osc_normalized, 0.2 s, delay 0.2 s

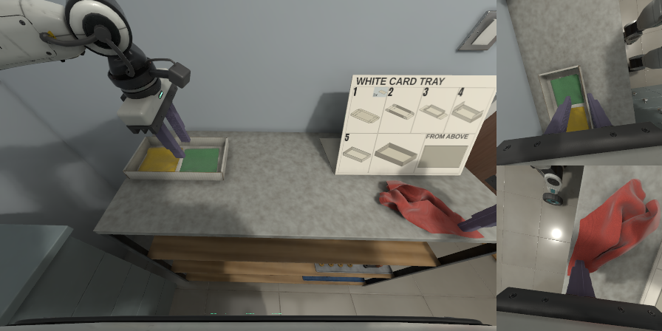R 324 -579 908, 1 0 -100, 100 2 1, 0. L 477 172 1054, 18 -7 -98, -98 8 -19, 40. Base. Head 0 49. Camera 148 1 1350, 66 0 -75, 0 -100 0

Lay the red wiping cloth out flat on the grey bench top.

[-0.034, -0.018, 0.000, -0.001, 0.000, -0.104, 1.00, 0.000, 0.000, 0.000, 0.000, 0.000, 0.000, 0.37, 0.000, 0.000, 0.000, 0.000, 0.000]
